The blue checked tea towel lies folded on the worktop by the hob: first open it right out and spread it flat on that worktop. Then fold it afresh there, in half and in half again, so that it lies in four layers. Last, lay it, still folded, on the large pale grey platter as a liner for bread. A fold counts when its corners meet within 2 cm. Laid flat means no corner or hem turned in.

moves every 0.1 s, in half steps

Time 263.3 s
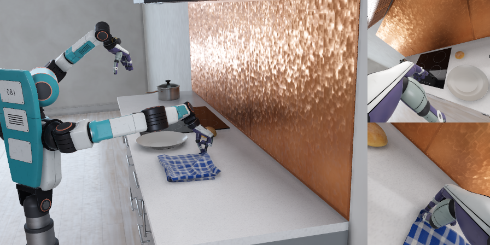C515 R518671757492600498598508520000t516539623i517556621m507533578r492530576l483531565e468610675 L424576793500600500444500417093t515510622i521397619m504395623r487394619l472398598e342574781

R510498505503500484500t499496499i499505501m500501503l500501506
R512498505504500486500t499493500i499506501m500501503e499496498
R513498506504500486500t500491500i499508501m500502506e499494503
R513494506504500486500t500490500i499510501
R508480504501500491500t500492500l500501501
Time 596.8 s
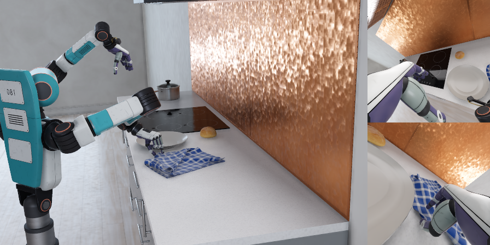C515 R463672758526596493593473475013t515524622i515566623m506537587r492531578l482532570e458598701 L424576793500600500444500417093t515510622i521397619m504395623r487394619l472398598e342575781

R496502499502500508500i501495499
R496502499502500506500t500505500i500498500m500499500l500500501
R496500501502500506500t500505500i500502500
R496500501502500508500t500504500
R496500501502500506500t500504500i500498500
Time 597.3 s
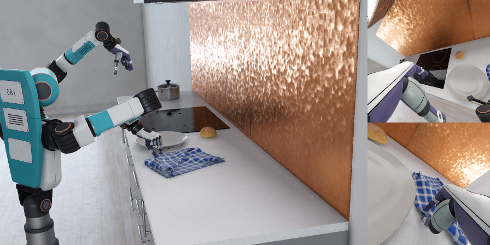C515 R462672758520598495594480474004t515531622i516564622m506536587r492531578l482532571e459598699 L424576793500600500444500417093t515510622i521397619m504395623r487394619l472398598e342575781

R494500500501500504500t500505500i500496499
R494500500i501495499
R494500500t500504500
Rt500504500i500504501
Rt500504500i499504501
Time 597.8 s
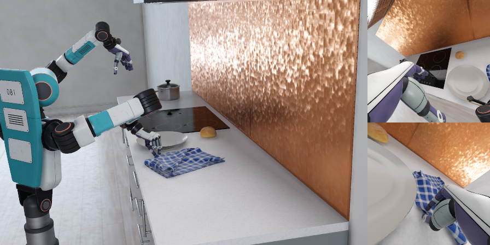C515 R461673758518598495595481474000t515537622i516560622m506536587r492531578l482532571e459598699 L424576793500600500444500417093t515510622i521397619m504395623r487394619l472398598e342575781

Rt500504500
Rt500505500i500497500
Rt500505500i501496499
Rt500505499i501495499
Rt499506499
Rt499506499i499504501
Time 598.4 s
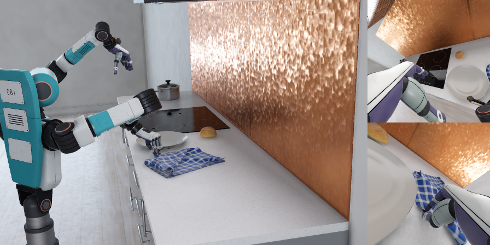C515 R461673758518598495595481474000t516540623i517558621m506537588r492531578l482532571e459598699 L424576793500600500444500417093t515510622i521397619m504395623r487394619l472398598e342575781

Rt499506499i499504501
Rt499507499i500499500m500499499
Rt499498499i500498500
Rt499493498i500501500
hold
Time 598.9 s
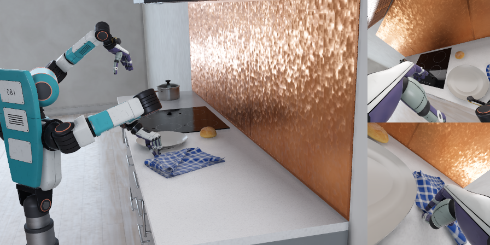C515 R461673758518598495595481474000t515538623i516560622m506537587r492531578l482532571e459598699 L424576793500600500444500417093t515510622i521397619m504395623r487394619l472398598e342575781

Rt500495499
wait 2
Rt500502500i500498500
Rt500505500i501495499
Rt500505500
Rt500505500i501496499
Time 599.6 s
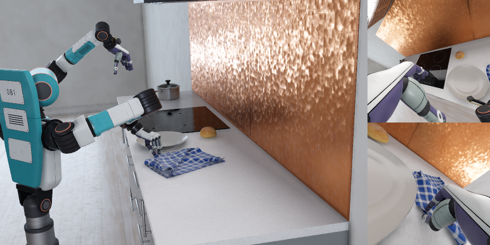C515 R461673758518598495595481474000t515537622i517558621m506536587r492531578l482532571e459598699 L424576793500600500444500417093t515510622i521397619m504395623r487394619l472398598e342575781

Rt500504500
Rt500504500
Rt500505500
hold
Rt500506499
Rt499507499
Ri499505501
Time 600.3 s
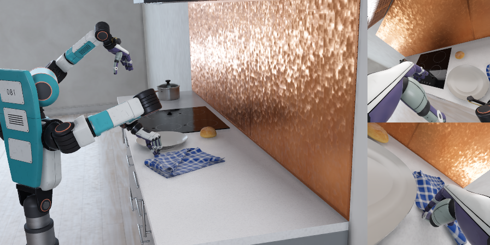C515 R461673758518598495595481474000t516541624i517556621m506537588r492531578l482532571e459598699 L424576793500600500444500417093t515510622i521397619m504395623r487394619l472398598e342575781

Ri499504501
Rt500511495i500495499m500498498r500500499l501500499
Rt501518491i502485496m500498496r500499496l501499497
Rt502524488i504480493l502499496
Rt502525488i504480492m500498496r500499496l502499496
Rm500498496r500499496l502500496
Rr500499496l501500496
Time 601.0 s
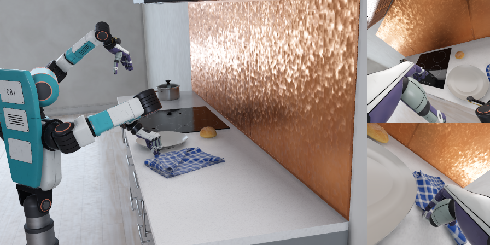C515 R461673758518598495595481474000t516542623i516557621m506537585r492530573l483531564e459598699 L424576793500600500444500417093t515510622i521397619m504395623r487394619l472398598e342575781

Rm501498496r500499496l501499496
Rm501498496r500499496l501499496
Rr500499496
R500496500m500498496r500499496l500500498
R500486500r500500496
R503472497m500498496l500501499
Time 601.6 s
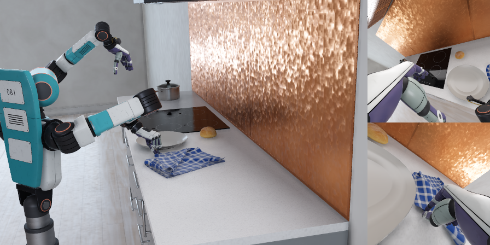C515 R461671758518598495595481474000t516542623i516557621m506537583r492528567l483530558e459598699 L424576793500600500444500417093t515510622i521397619m504395623r487394619l472398598e342575781

R518462490502502508500r500500497l500501499
R533458485505504515500m501498496r500500497
R541458483506506519500l501501499e513486443
R541460483504504520500m500499496e511488444
R524474490504502511500r499501498
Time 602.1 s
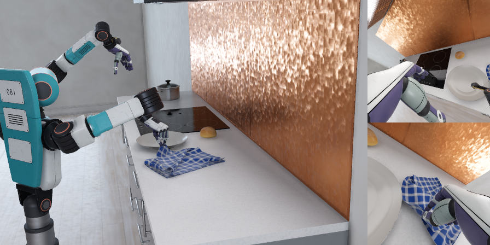C515 R469660754504600499595496470000t516542623i516557621m506536582r492528564l483531556e462594686 L424576793500600500444500417093t515510622i521397619m504395623r487394619l472398598e342574781

R507492496m500499496
R500498500500500500500m501499496
Rm501499496
Rm500499496r500500499
Rm500499496
Rm500499496
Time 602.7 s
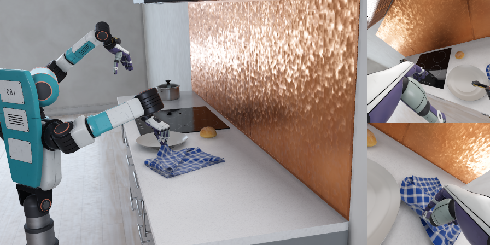C515 R470660754503600499595497470000t516542623i516557621m506536577r492529564l483531556e463594684 L424576793500600500444500417093t515510622i521397619m504395623r487394619l472398598e342575781

R511484494501500502500m500499496
R530460488502500506500
R546446485502500508500m500499497
R549444484502500508500m501499498
R553450483503500510500m501498498
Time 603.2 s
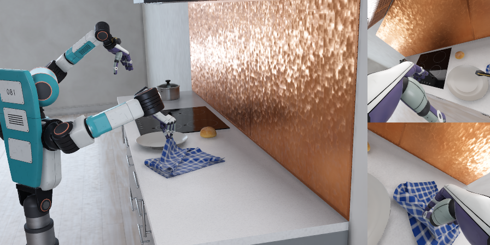C515 R478650752498600501595502470000t516543623i516557621m507535573r492529564l483531556e463593677 L424576793500600500444500417093t515510622i521397619m504395623r487394619l472398598e342575781

R562460478503500510500e502496466
R572468475502500508500m500499498e502498466
R574472474502500508500m500499497e502502474
R574482474503500510500
R575496473503500510500
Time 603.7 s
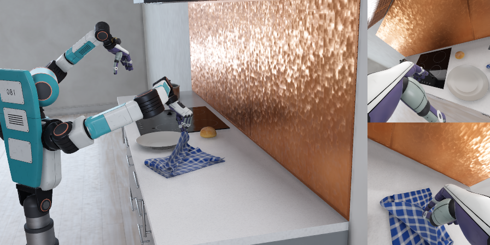C515 R497642745488599504595512470000t516542623i516557621m507534572r492529564l483531556e464594669 L424576793500600500444500417093t515510622i521397619m504395623r487394619l472398598e342575781

R575510473503500510500
R575520473503500510500
R570528475502500508500
R564532477504500507500e504514501
R556536480505502509500
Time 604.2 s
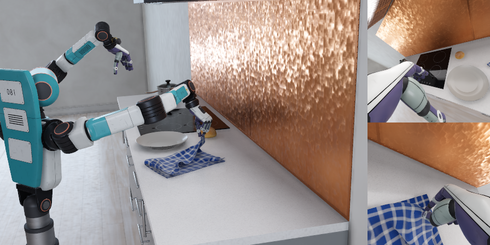C515 R517648738479598506593522471000t516542623i517557621m507534572r492529564l483531556e466599668 L424576793500600500444500417093t515510622i521397619m504395623r487394619l472398598e342575781

R551540481503502510500
R544544486503500510500
R540542487502500508500
R536540486502500508500
R532538490504500507500
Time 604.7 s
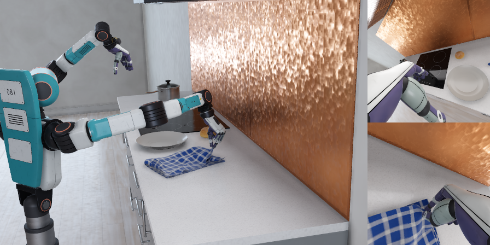C515 R528658734471595509591531471000t516542623i517557621m507534572r492529564l483531556e467605672 L424576793500600500444500417093t515510622i521397619m504395623r487394619l472398598e342575781

R521526493504500505500
R508510498
hold
hold
R500500500
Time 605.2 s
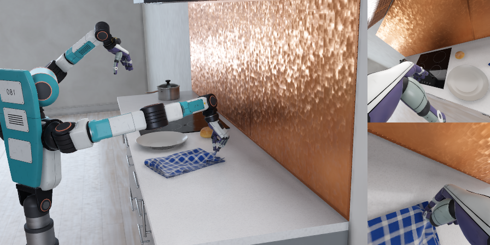C515 R531663733468594511590534472000t516542623i517557621m507534572r492529564l483531556e467607674 L424576793500600500444500417093t515510622i521397619m504395623r487394619l472398598e342575781

hold
hold
hold
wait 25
R509510495501502504500
R518522492502506508500
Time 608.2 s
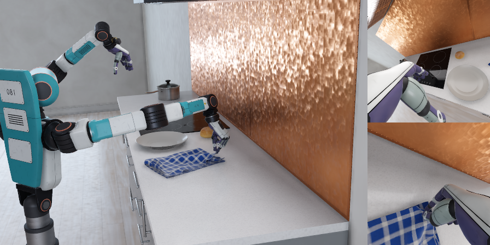C515 R532664733467594511589535471000t516542623i517557621m507534572r492529564l483531556e468608675 L424576793500600500444500417093t515510622i521397619m504395623r487394619l472398598e342575781

R522526491503506510500
R520522491503506510500
R518520490502506508500
R515518493502506508500
R509512495
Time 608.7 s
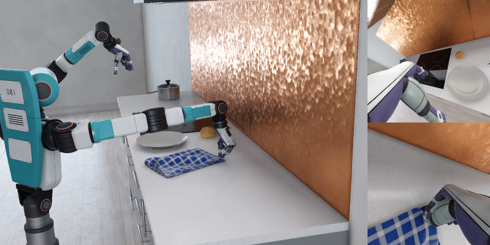C515 R537670731459590516584544467000t516542623i517557621m507534571r492529564l483531556e467614684 L424576793500600500444500417093t515510622i521397619m504395623r487394619l472398598e342575781

hold
hold
hold
hold
R493496498500508500500
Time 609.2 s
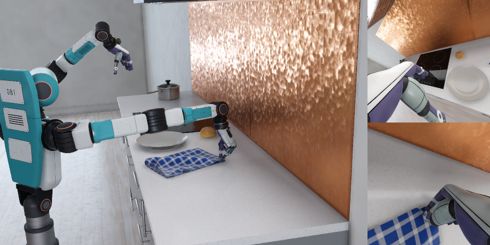C515 R538671731459590516584544467000t516542623i517557621m507534571r492529564l483531556e467614685 L424576793500600500444500417093t515510622i521397619m504395623r487394619l472398598e342575781

R488492495500516500500
R486496490500518500500
R487500492500516500500
R492502494500510500500
hold
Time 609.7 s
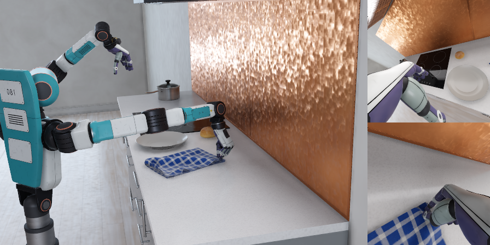C515 R535670729462590521578544456000t516542623i517557621m507534571r492529564l483531556e468613678 L424576793500600500444500417093t515510622i521397619m504395623r487394619l472398598e342575781

hold
hold
hold
R502500499496500493500l500500501
R504500501493500485500t501518492i502485495m500500502r500500502l500500502e499486492 Le500500500
R504500499493500483500t500504497i501496499m500500507r500500503l500500508
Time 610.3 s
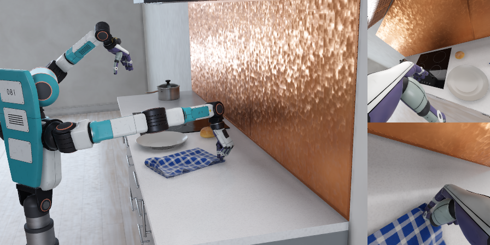C515 R535671729467592519580538455000t516542623i516557621m507534572r492529565l483531557e468611678 L424576793500600500444500417093t515510622i521397619m504395623r487394619l472398598e342575781

R503498497491500484500t499497499i500499500m499502513r499501509l500500509
R503498497491500484500t499493499i499504501l499501511
R504496499493500483500t499497499i500501500m500502508
R503496497493500483500t499496500i499503501m500501504r500501503l500501506
R503496497491500484500t499495500i499505501m500501503r500501503l501501502
